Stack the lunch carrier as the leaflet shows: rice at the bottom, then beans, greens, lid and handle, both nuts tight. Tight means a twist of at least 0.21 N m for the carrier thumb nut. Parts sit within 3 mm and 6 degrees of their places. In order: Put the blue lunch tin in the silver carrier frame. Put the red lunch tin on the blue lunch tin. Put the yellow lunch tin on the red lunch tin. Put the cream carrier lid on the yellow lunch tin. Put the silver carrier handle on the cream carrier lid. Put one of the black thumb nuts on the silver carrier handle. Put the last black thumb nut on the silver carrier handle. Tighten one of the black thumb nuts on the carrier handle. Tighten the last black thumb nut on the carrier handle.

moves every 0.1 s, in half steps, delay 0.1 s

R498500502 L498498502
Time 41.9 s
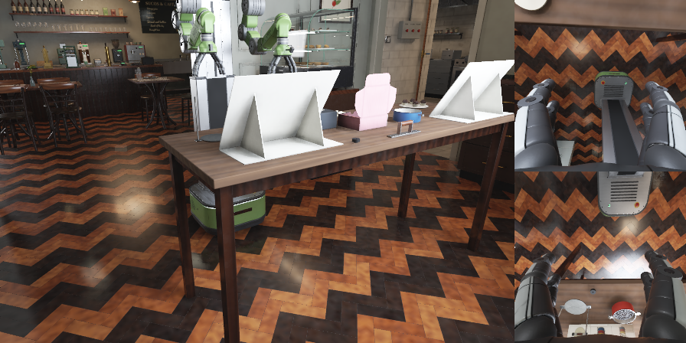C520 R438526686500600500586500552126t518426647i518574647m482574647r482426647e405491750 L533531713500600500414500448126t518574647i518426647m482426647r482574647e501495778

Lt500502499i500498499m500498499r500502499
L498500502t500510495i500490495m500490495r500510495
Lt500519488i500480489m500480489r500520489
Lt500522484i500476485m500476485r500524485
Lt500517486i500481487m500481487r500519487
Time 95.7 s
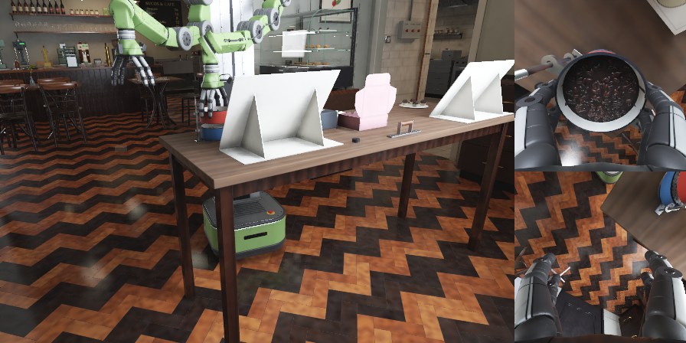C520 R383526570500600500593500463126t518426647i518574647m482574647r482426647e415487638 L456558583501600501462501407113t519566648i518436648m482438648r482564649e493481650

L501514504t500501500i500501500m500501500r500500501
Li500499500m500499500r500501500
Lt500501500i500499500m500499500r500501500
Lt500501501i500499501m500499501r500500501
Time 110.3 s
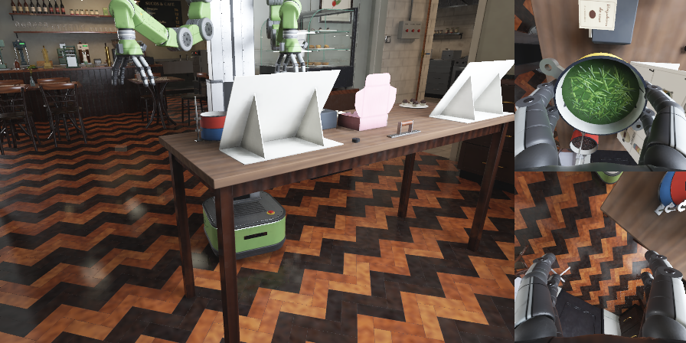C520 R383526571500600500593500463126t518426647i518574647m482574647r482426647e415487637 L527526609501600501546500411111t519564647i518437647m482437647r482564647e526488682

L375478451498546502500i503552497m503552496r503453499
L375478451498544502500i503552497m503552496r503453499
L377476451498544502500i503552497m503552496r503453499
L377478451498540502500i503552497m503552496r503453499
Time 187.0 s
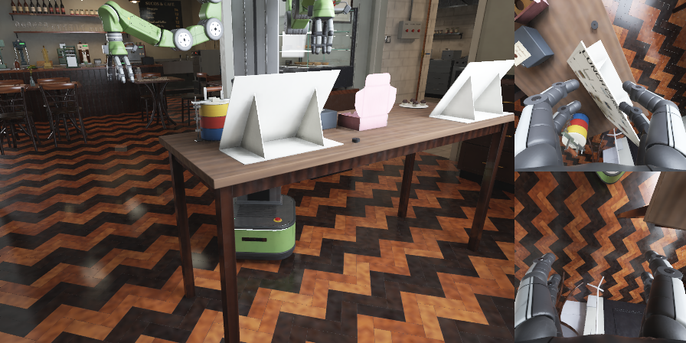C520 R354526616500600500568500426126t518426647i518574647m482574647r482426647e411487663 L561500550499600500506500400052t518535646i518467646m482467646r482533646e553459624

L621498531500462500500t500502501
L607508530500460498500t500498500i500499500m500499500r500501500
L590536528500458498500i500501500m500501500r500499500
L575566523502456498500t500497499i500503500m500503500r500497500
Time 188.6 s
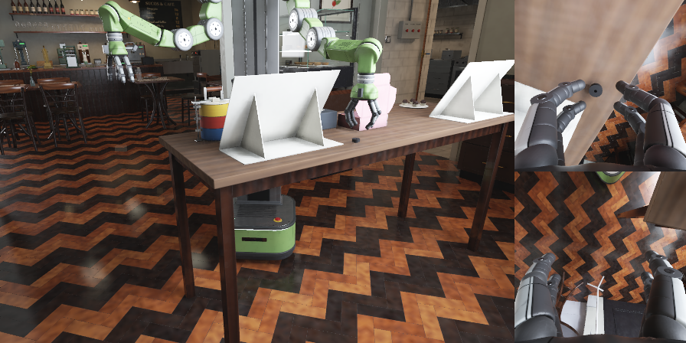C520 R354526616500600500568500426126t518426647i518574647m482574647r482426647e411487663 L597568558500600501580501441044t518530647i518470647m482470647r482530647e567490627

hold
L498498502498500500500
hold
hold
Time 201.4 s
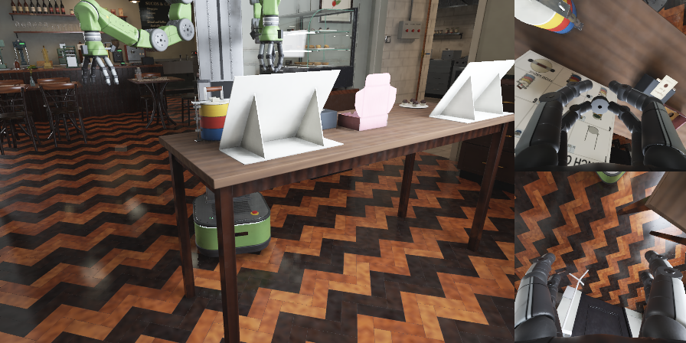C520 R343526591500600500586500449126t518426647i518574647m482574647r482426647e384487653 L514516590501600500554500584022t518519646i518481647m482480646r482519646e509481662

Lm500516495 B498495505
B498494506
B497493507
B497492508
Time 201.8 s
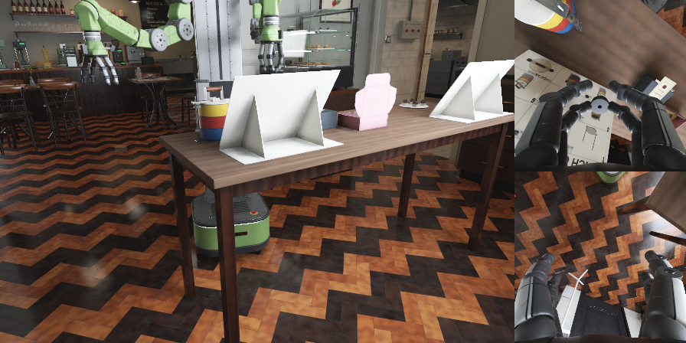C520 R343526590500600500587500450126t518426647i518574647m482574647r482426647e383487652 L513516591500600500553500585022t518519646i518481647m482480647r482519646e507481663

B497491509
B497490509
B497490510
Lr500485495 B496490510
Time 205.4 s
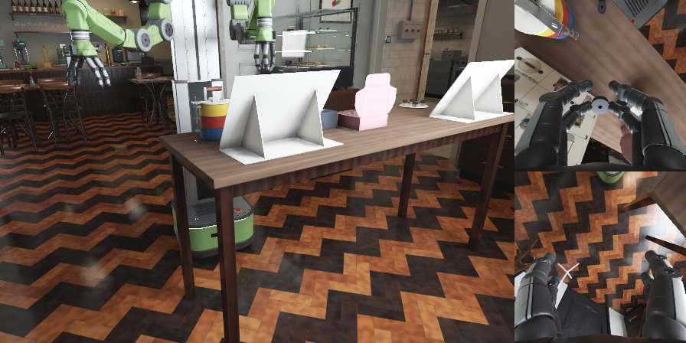C520 R340526574500600500594500466126t518426647i518574647m482574647r482426647e369487642 L508516605500600500537500593022t518519646i518481647m482481646r482519647e489481675

B499498503
B498496505
B498494506
Lm500517494 B498493506
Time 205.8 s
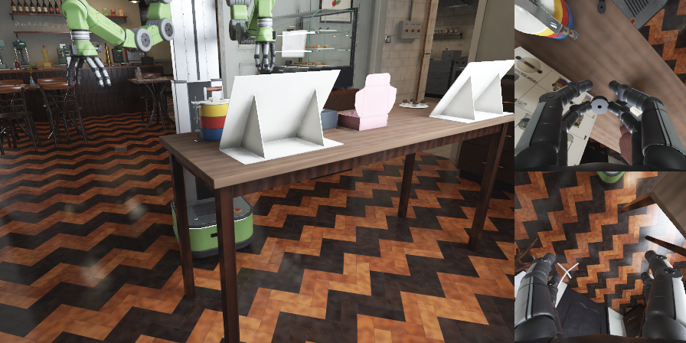C520 R341526573500600500595500468126t518426647i518574647m482574647r482426647e368487641 L508516606500600500536500593022t518519646i518481647m482480647r482519646e488481676

B497492507
B497491509
Lm500518494 B497490510
B497490510
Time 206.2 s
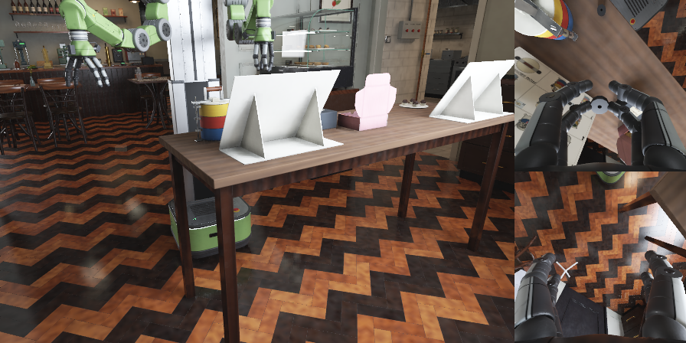C520 R340526571500600500595500470126t518426647i518574647m482574647r482426647e366487639 L506516608501600500534500594022t518519646i518481647m482480647r482519646e485481677

B496490510
B496490510
Lr500483494 B497490510
B497490510
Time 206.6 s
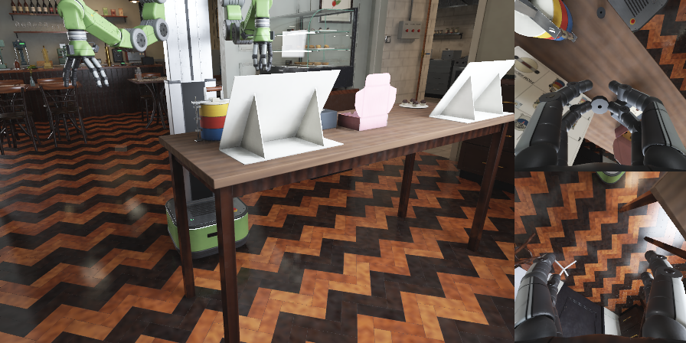C520 R340526568500600500596500472126t518426647i518574647m482574647r482426647e365487638 L505516609501600500531500595022t518519646i518481647m482480647r482519647e483481678

B497491509
B497492508
B498493507
B498494506
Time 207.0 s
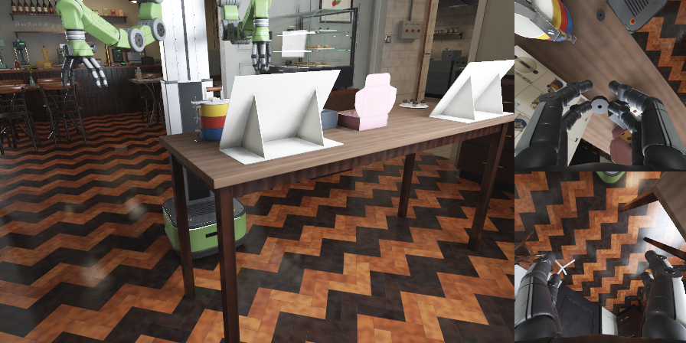C520 R340526566500600500597500475126t518426647i518574647m482574647r482426647e363487636 L504516611501600500529500596022t518519646i518481647m482480647r482519647e480481679

Lm500518493 B498495504
B499497503
Lm500519493
B499499502
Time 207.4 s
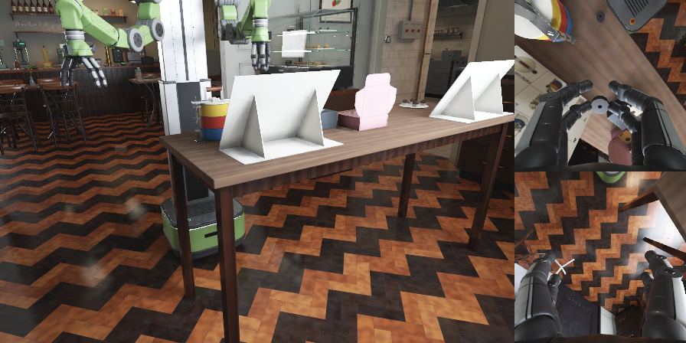C520 R340526565500600500597500476126t518426647i518574647m482574647r482426647e362487635 L504516612501600500528500596022t518519646i518481647m482481647r482519647e479481680

B498496504
B498494506
B498493506
B499496504
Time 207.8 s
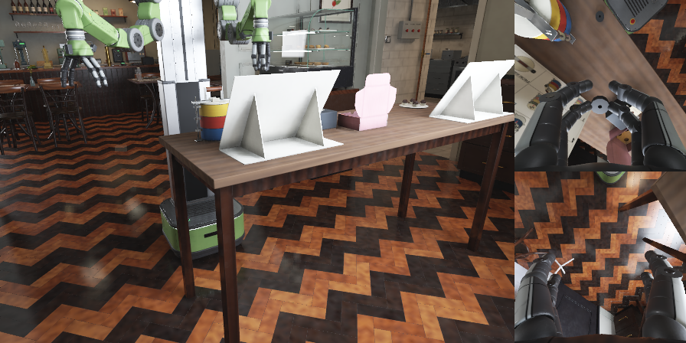C520 R340526564500600500597500477126t518426647i518574647m482574647r482426647e361487634 L504516613500600500526500596022t518519646i518481647m482481647r482519647e477481680

hold
Lr500483493
hold
hold
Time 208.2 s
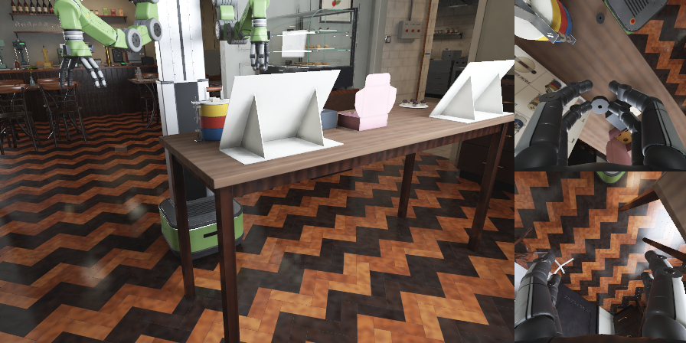C520 R340526563500600500597500477126t518426647i518574647m482574647r482426647e361487634 L503516613501600500526500597022t518519646i518481647m482481647r482519647e477481680

hold
hold
hold
Lm500519493
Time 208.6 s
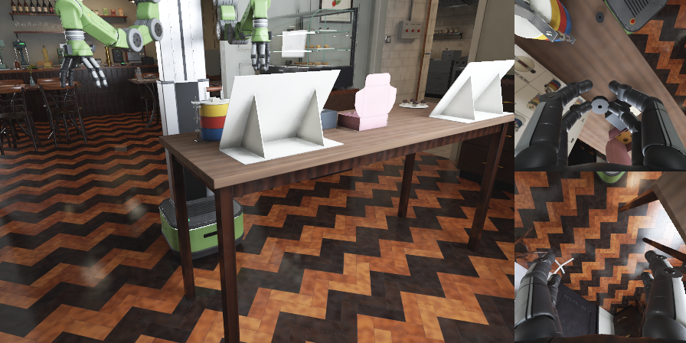C520 R340526563500600500597500477126t518426647i518574647m482574647r482426647e361487634 L503516613501600500526500597022t518519646i518481647m482481647r482519646e477481681

hold
hold
L472498486
L439498466
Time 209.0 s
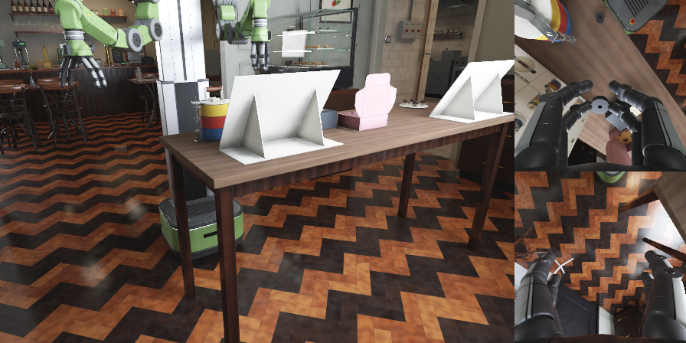C520 R340526563500600500597500477126t518426647i518574647m482574647r482426647e361487634 L502516612500600500526500597022t518519646i518481647m482481647r482519646e476481680

L409496446
L392496437
L383496431498500502500
L382496429
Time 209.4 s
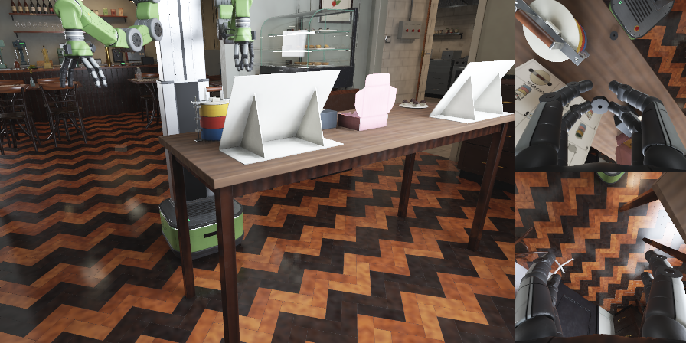C520 R340526563500600500597500477126t518426647i518574647m482574647r482426647e361487634 L481516600500600501526499597022t518519646i518481647m482481647r482519646e469481671

L383496431
L383500433
L383506433
L385512433r500482494
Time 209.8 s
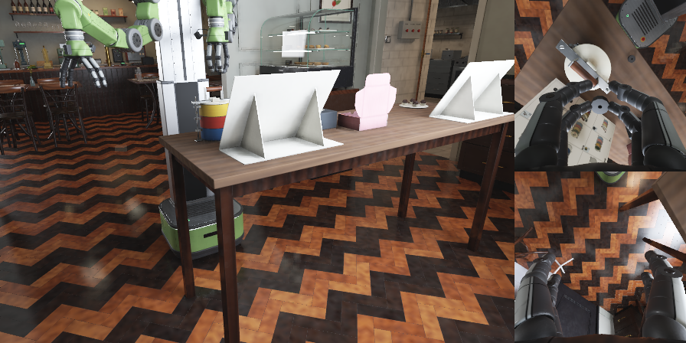C520 R340526563500600500597500477126t518426647i518574647m482574647r482426647e361487634 L456517586500600501526499597022t518519646i518481647m482481647r482519646e458479658

L394526437
L409540446m500520493
L439550466
L470546486
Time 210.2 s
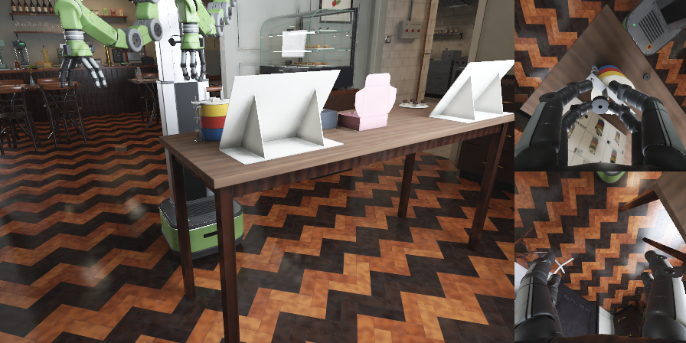C520 R340526563500600500597500477126t518426647i518574647m482574647r482426647e361487634 L438523575500600502526498596022t518519646i518481647m482481647r482520647e450473651

L491532498
L500516502496500501500r500481493
L500506502
Lm500518493
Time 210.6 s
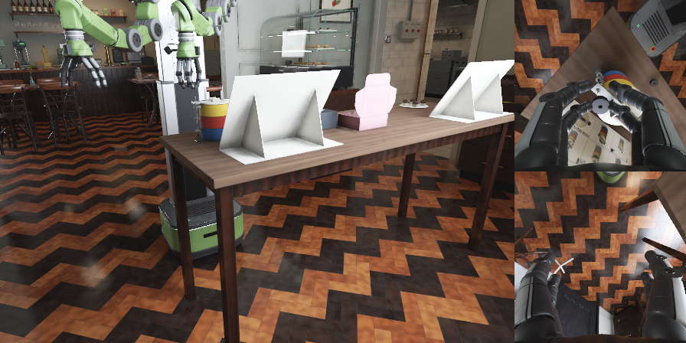C520 R340526563500600500597500477126t518426647i518574647m482574647r482426647e361487634 L436529574500600500526500597022t518519646i518481647m482481647r482520647e448472650

Lm500518492
L501498504r500481492
hold
Lm500518493
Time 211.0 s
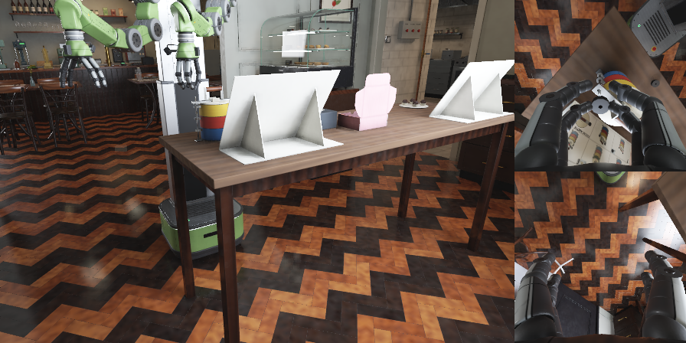C520 R340526563500600500597500477126t518426647i518574647m482574647r482426647e361487634 L436529573500600500526500597022t518519646i518481647m482481646r482520647e448472650

hold
hold
L501498506
L504498507r500481492
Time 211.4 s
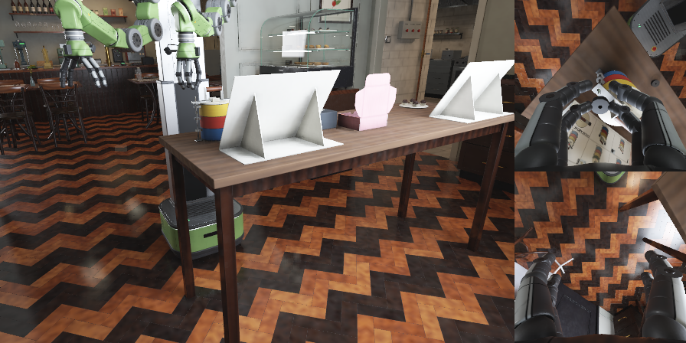C520 R340526563500600500597500477126t518426647i518574647m482574647r482426647e361487634 L436529573500600500526500597022t518519646i518481647m482481646r482519646e448472650

hold
hold
hold
L501498504t500496500i500504500m500506498r500494498
L498502502m500501500r500499500
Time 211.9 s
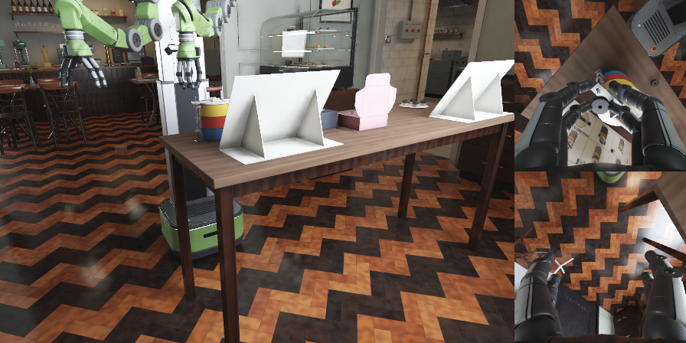C520 R340526563500600500597500477126t518426647i518574647m482574647r482426647e361487634 L436529574500600500526500597021t518518646i518482647m482481646r482520646e448473651

L498506500t500499500i500503499m500503499r500497499
L498510502t500493497i500513495m500516495r500484495
L500508502t500484492i500525487m500529487r500471487
L501508504t500479489i500531482m500537480r500462480
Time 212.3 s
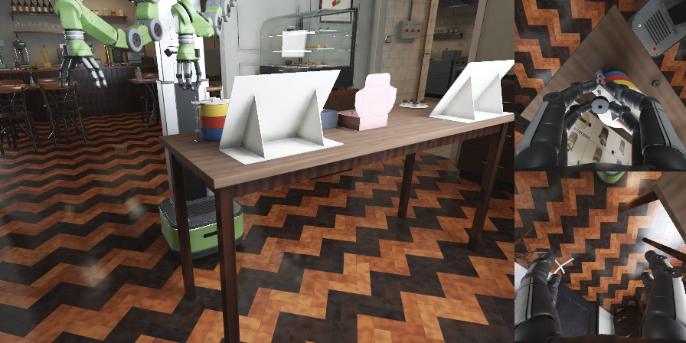C520 R340526563500600500597500477126t518426647i518574647m482574647r482426647e361487634 L436532573500600500526500597000t518509643i518495642m482481646r482519646e448472650

L501508504t500487492i500519488m500535481r500465481
L501508506t500490495i500515492m500532484r500468484
L501508506t500491495i500513493m500531485r500470485
L503508505t500491496i500512494m500530486r500470486
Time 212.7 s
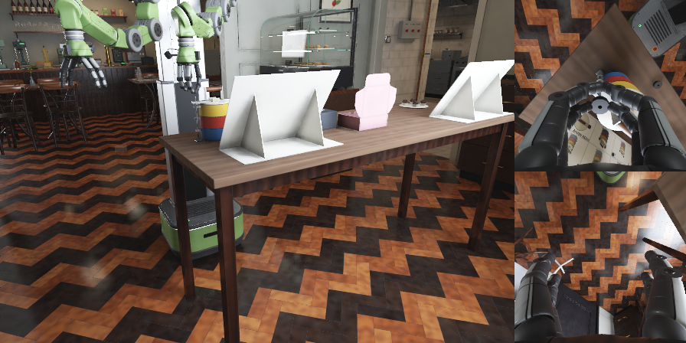C520 R340526563500600500597500477126t518426647i518574647m482574647r482426647e361487634 L436534573500600500526500597000t518508642i518497641m482481646r482519646e448472650

L503508503t500492496m500529486r500471486
L501508504i500511493
L501508504t500492496i500511494m500528487r500472487
L501510506i500510494r500473487
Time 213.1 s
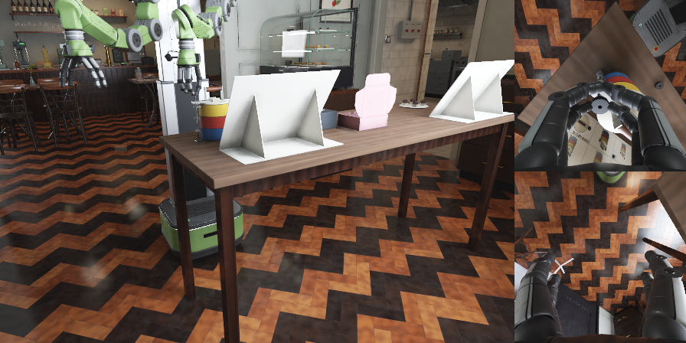C520 R340526563500600500597500477126t518426647i518574647m482574647r482426647e361487634 L436536573500600500526500597000t518508642i518497641m482481646r482519646e448472650

L501508506t500493497i500510495r500473488
L501508506m500527488
L501508506
L501508506i500509495r500474488
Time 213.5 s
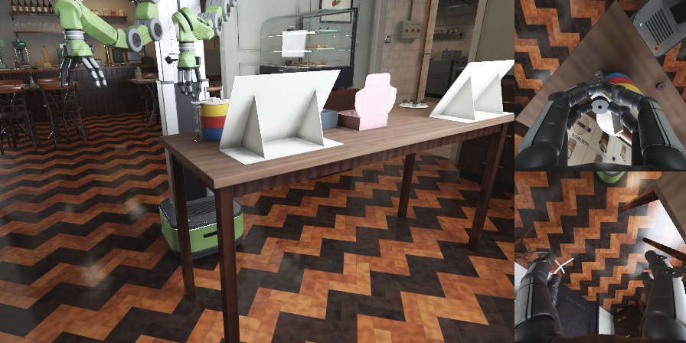C520 R340526563500600500597500477126t518426647i518574647m482574647r482426647e361487634 L436538573500600500526500597000t518508643i518497641m482481646r482519646e448472650

L501508504t500494497m500526489r500474489
L501508504i500508496m500525489r500475489
L501506506
Lt500495497i500507496m500525489r500476489
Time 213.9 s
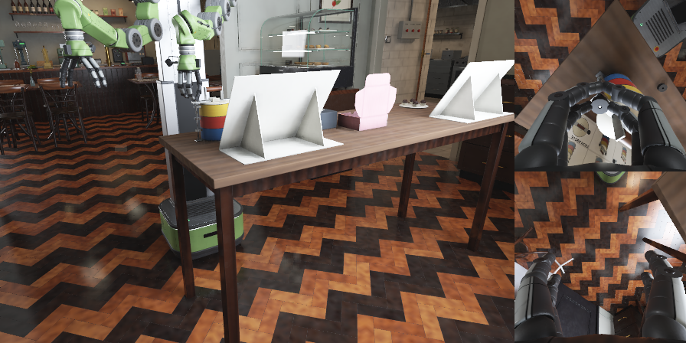C520 R340526563500600500597500477126t518426647i518574647m482574647r482426647e361487634 L436540573500600500526500597000t518508643i518497641m482481646r482519646e448472650

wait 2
Lt500493497i500510495m500527488r500474488
Lt500495497i500507496m500525489r500476489
L501498506t500504501i500495501m500512495r500488495
L501496504t500516503i500479505m500496499r500504499
L501496504t500520504i500473506m500489500r500511501
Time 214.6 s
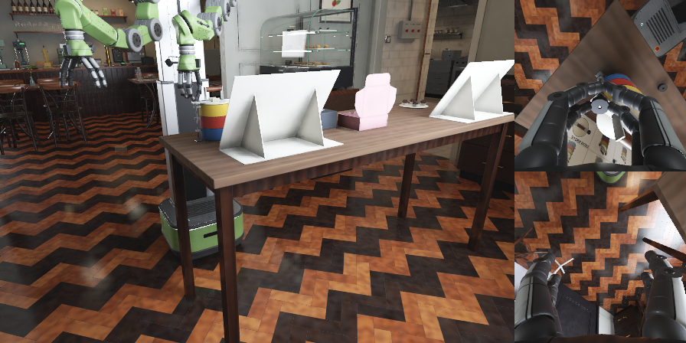C520 R340526563500600500597500477126t518426647i518574647m482574647r482426647e361487634 L436540573500600500526500597007t518514644i518491642m482480646r482520646e448472650

L501494504m500489501r500512501
hold
Lm500497500r500503500
L501496506
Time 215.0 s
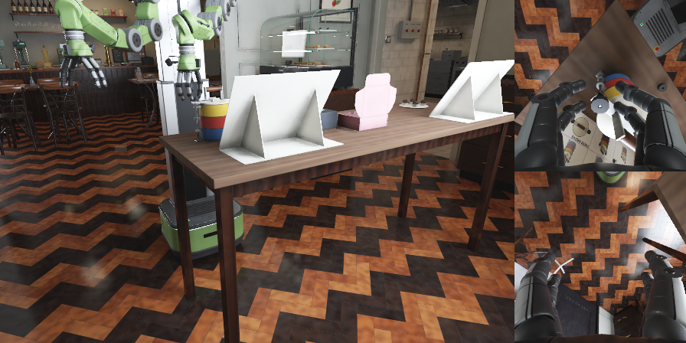C520 R340526563500600500597500477126t518426647i518574647m482574647r482426647e361487634 L436539573500600500526500597043t518529646i518470647m482469647r482531647e448472650

L501486506
L501466506
L499452516500508500500
L496454538500524500500
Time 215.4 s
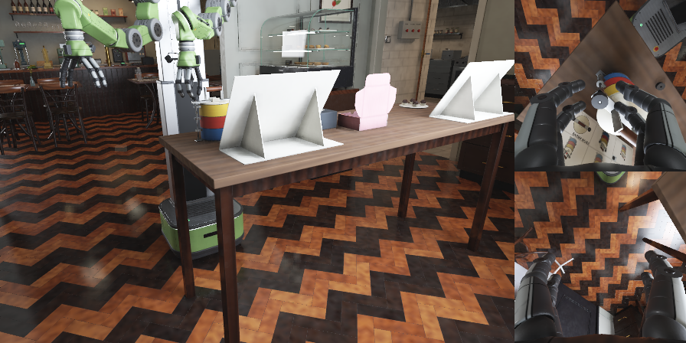C520 R340526563500600500597500477126t518426647i518574647m482574647r482426647e361487634 L436534574500600500528501596044t518530647i518470647m482470646r482531647e448474651

L490464568502540500500
L488472597502556500500
L494480612502570500500
L510494610502582500500
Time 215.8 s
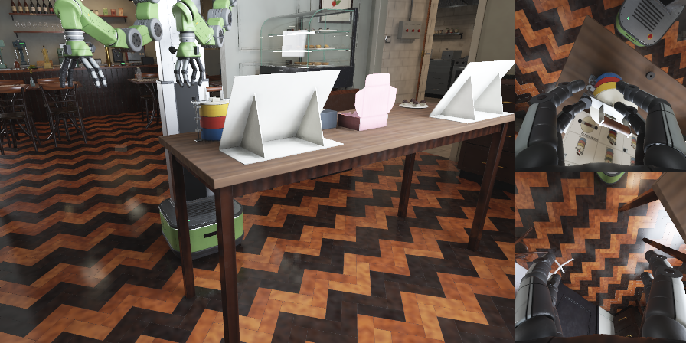C520 R340526563500600500597500477126t518426647i518574647m482574647r482426647e361487634 L434528590500600499561501580044t518530647i518470647m482470646r482531647e448489664

L534506599504590499500
L557520592504592499500
L572528587504592499500
L581534579503592497500
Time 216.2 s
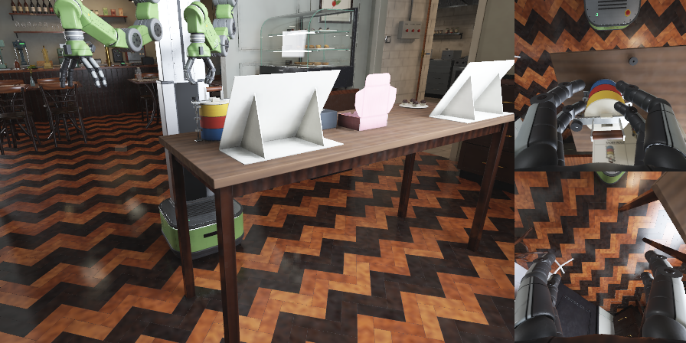C520 R340526563500600500597500477126t518426647i518574647m482574647r482426647e361487634 L444531609499600499596501529044t518530647i518470647m482470646r482531647e454496681

L580542569503592497500
L572550558502592500500
L562562550502590500500
L554576541502590498500
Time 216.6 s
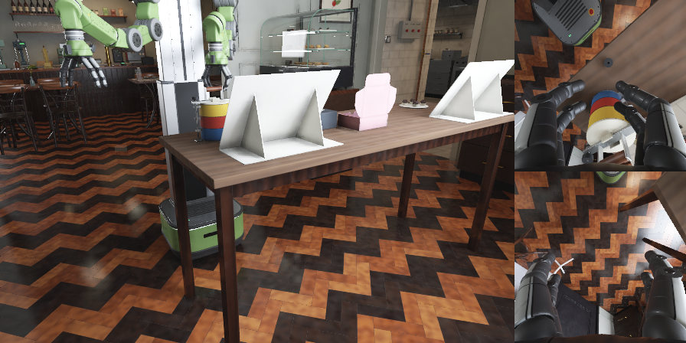C520 R340526563500600500597500477126t518426647i518574647m482574647r482426647e361487634 L459540620499600500594501465044t518530647i518470647m482470646r482531647e460501694

L545594535500588498500
L533610528500584500500
L523608520500568500500
L513592512500542498500
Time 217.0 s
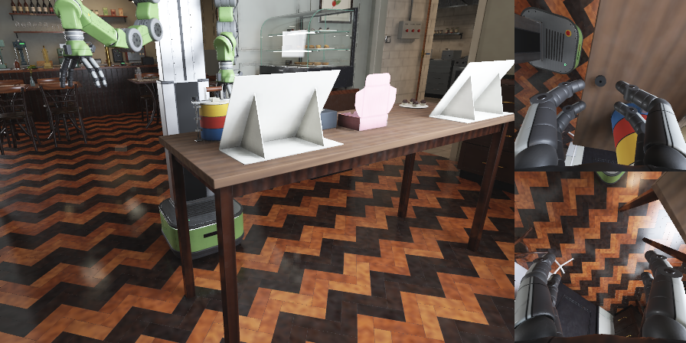C520 R340526563500600500597500477126t518426647i518574647m482574647r482426647e361487634 L467561626499600501559501419044t518530647i518470647m482470646r482531647e461507702

L506564507498520498500
L501530504
L499508504
hold
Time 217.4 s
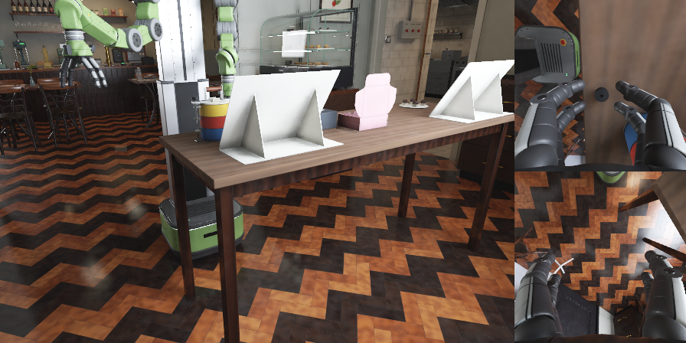C520 R340526563500600500597500477126t518426647i518574647m482574647r482426647e361487634 L467570626500600501552500414044t518530647i518470647m482470646r482531647e461509703

hold
hold
hold
L500500498
hold
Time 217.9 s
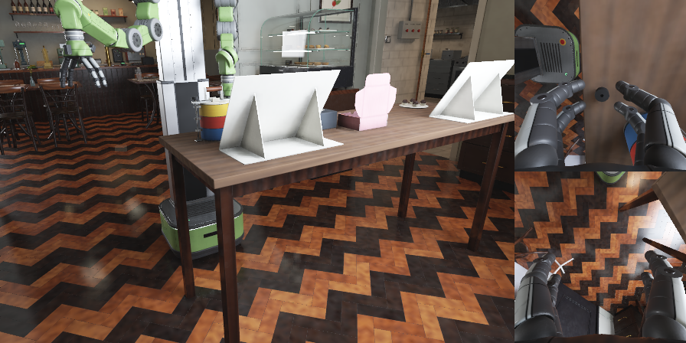C520 R340526563500600500597500477126t518426647i518574647m482574647r482426647e361487634 L467570626500600500552500415044t518530647i518470647m482470646r482531647e461509703

hold
hold
L502518500
L501536496
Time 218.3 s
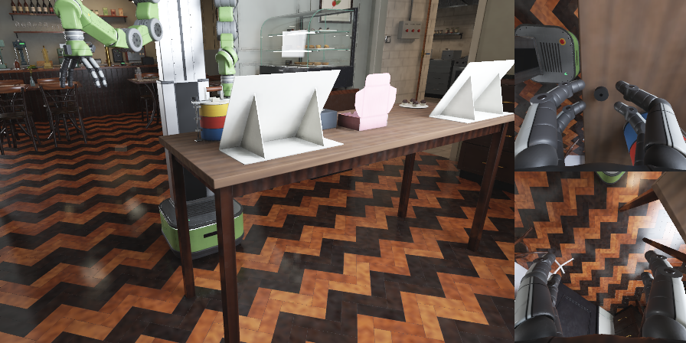C520 R340526563500600500597500477126t518426647i518574647m482574647r482426647e361487634 L467571625500600500552500415044t518530647i518470647m482470646r482531647e461509703

L502542498
L502532500
L500522502
L500512502
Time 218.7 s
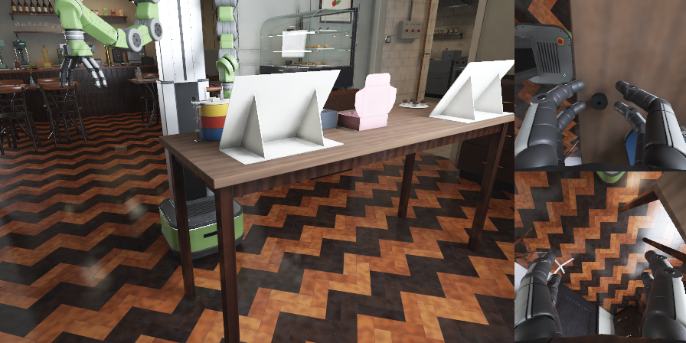C520 R340526563500600500597500477126t518426647i518574647m482574647r482426647e361487634 L467578625500600501552501415044t518530647i518470647m482470646r482531647e461510701

hold
L501502504
hold
hold
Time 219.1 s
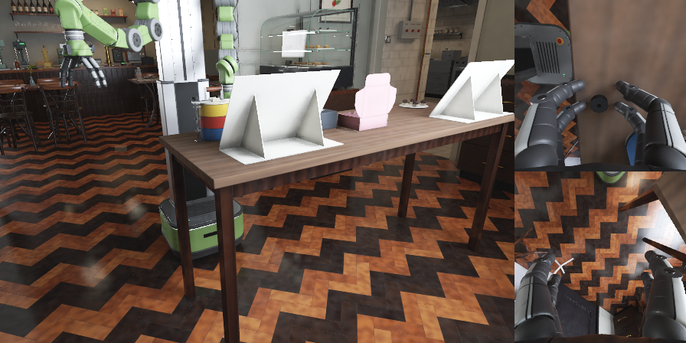C520 R340526563500600500597500477126t518426647i518574647m482574647r482426647e361487634 L467579625500600500552500415044t518530647i518470647m482470646r482531647e461510702

hold
R534498507500494500500 Lt500495500i500505500m500505500r500495500
R572500513500482500500t500503500i500497500m500497500r500503500 L501500506t500492500i500508500m500507500r500492500
R610500517500458500500t500505500i500495500m500495500r500505500 L501500506t500496500i500504500m500505500r500495500
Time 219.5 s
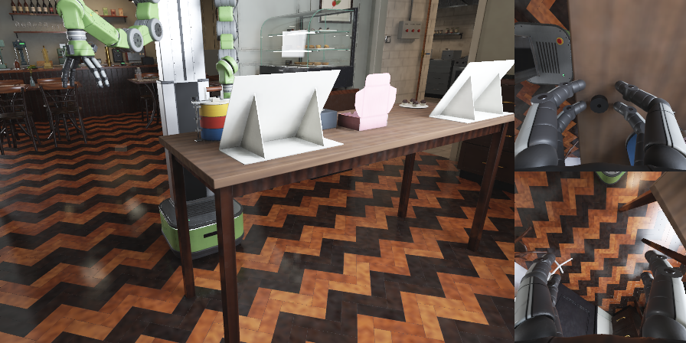C520 R347526564500600500598500483126t518427647i518573647m482573647r482427647e364488636 L467579625500600500552500415036t518525647i518474647m482473646r482527647e461510702

R627498518500434500500t500507500i500493500m500493500r500507500 Lt500492498i500512497m500512497r500488497
R626500514500416500500t500510500i500491500m500491500r500509500 Lt500498500i500502500m500501500r500498500
R615500510500408500500t500505501i500491502m500491502r500509502 L500494502t500497501i500504501m500503501r500496501
R608500507502404500500t500497500i500500499m500500499r500500499 L498466502t500493498i500511497m500512497r500487496
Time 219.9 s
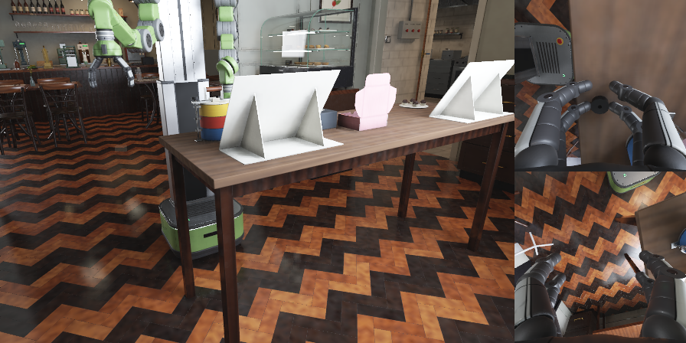C520 R372526566499600500593501536109t518437647i518562647m482562647r482438647e373488639 L468579625500600500552500415025t518520646i518480646m482477646r482522647e461510702

R608500505502404498500t500501499i500497499m500497499r500503499 L498432502t500482492i500527488m500528488r500472488
R610500509500404498500t500508499i500492499m500492499r500508499 L500396500t500480490i500530484m500533483r500467483
R614500514500404498500t500512500i500489500m500489500r500511500 L502374498t500507503i500489504m500502501r500500501
R615500520500404500500t500511500i500488500m500488500r500512500 L505362493
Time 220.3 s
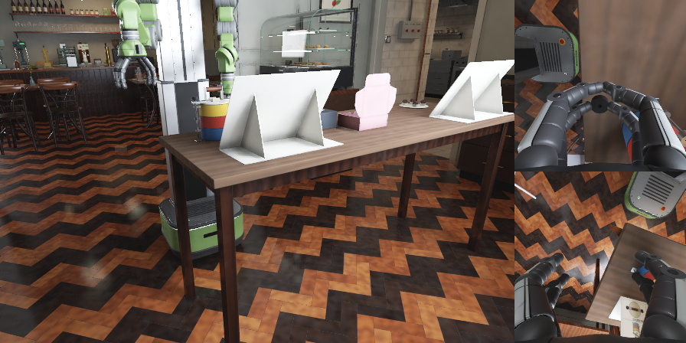C520 R391527566499600500556500583100t518441647i518557647m482557647r482443647e379486640 L467564625500600499552499415000t518508641i518497640m482480645r482519646e461509703

R617498520500404498500t500508500i500488500m500488500r500512500 L507362486
R623500518500404498500t500505500i500489500m500489500r500511500 L512370471r500498500
R626502516500408498500t500505500i500488500m500488500r500512500 L517380453m500504500
R623506510500418498500t500507500i500488500m500488500r500512500 L521408436502502500500m500504499r500497499
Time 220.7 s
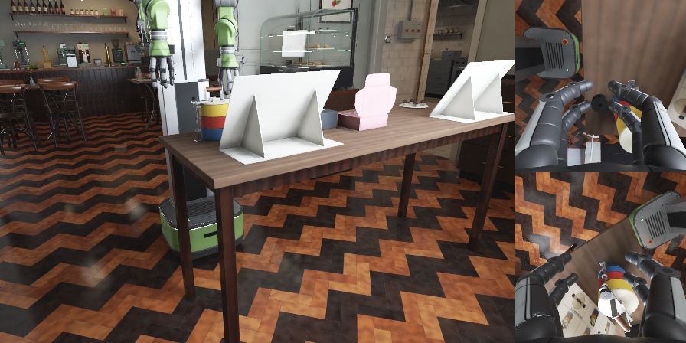C520 R416527569499600500491500600076t518451647i518543647m482543647r482457647e387483639 L469537621500600499552499415021t518518646i518481646m482479648r482521647e462499696

R610510509500434498500t500509500i500489500m500489500r500511500 L526440423m500504499r500496499
R575516506500458498500t500509500i500495500m500495500r500505500 L533470409m500504498
R538520504500478498500t500511500i500496500m500496500r500504500 L536486404m500504498r500495498
R511518502500492498500t500503500i500494499m500494499r500506499 L525502427498500500500m500505498
